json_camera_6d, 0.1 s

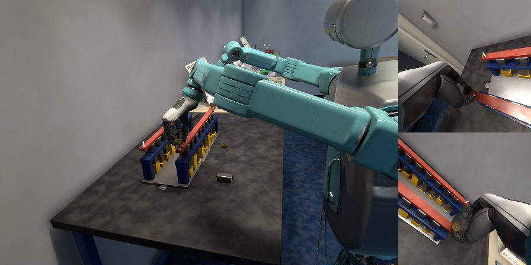R 59 -163 1166, 8 92 39, -95 -5 31, 28, tips 15 17 124, 15 76 125, 6 44 74. L -67 25 804, 8 92 39, 82 -28 49, 11, tips 16 -28 124, 16 -62 125, 6 -45 63. Base. Camera 502, -8 -92 -39
{"right": {"position": [0.059, -0.163, 1.166], "rotation": [-0.302, 0.393, -0.869, -0.950, -0.050, 0.308], "gripper": 0.028, "thumb": [0.015, 0.017, 0.124], "index": [0.015, 0.076, 0.125], "middle": [0.006, 0.044, 0.074]}, "left": {"position": [-0.067, 0.025, 0.804], "rotation": [-0.560, -0.280, 0.779, 0.824, -0.280, 0.492], "gripper": 0.011, "thumb": [0.016, -0.028, 0.124], "index": [0.016, -0.062, 0.125], "middle": [0.006, -0.045, 0.063]}, "base": [0.000, 0.000, 0.000]}

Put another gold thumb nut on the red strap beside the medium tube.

{"right": {"position": [0.059, -0.163, 1.166], "rotation": [-0.302, 0.393, -0.869, -0.950, -0.050, 0.308], "gripper": 0.028, "thumb": [0.016, 0.017, 0.124], "index": [0.015, 0.076, 0.125], "middle": [0.007, 0.044, 0.073]}, "left": {"position": [-0.066, 0.030, 0.805], "rotation": [-0.560, -0.281, 0.779, 0.825, -0.280, 0.491], "gripper": 0.000, "thumb": [0.017, -0.045, 0.119], "index": [0.019, -0.046, 0.119], "middle": [0.006, -0.045, 0.062]}, "base": [0.000, 0.000, -0.001]}
